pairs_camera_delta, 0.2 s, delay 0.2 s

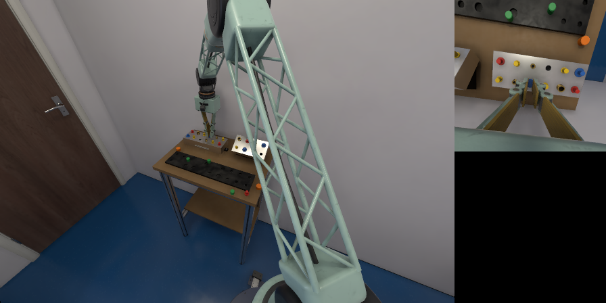R -108 -115 1037, 0 77 64, -92 -25 31, 12. Base. Head -21 39. Camera 1523, 0 -78 -63

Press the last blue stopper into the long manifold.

position x=-1 y=-2 z=-1 rotation rx=-0.1 ry=+0.0 rz=+0.1 grip=+15 | base forward=+0 left=+0 turn_left=+0.0 | head pan=+0.1 tilt=+0.0
